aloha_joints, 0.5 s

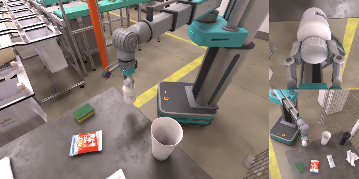R joints -52 127 132 0 -90 7, 505 582 204, 0 0 -100, 71 -71 0, 36. Torso joints 654. Camera 427 1008 593, 9 -70 -70, -100 -9 -3
[-0.906, 0.127, 0.132, 0.001, -1.569, 0.120, 0.51, 0.654]

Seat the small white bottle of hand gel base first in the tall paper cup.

[-0.907, 0.127, 0.132, 0.001, -1.569, 0.120, 0.02, 0.712]
